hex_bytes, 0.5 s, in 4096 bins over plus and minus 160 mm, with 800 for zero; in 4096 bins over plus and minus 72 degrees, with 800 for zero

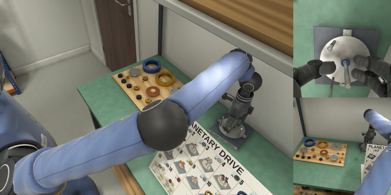R 369 795 604, 1 100 0, 71 -1 70, 30, tips 0 -23 159, 15 30 167, -15 29 167. Base. Camera 844, -1 71 71, 100 2 0

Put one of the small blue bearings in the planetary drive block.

80881F7CA800800800DBF80080080080078F7A58007937A2800800800
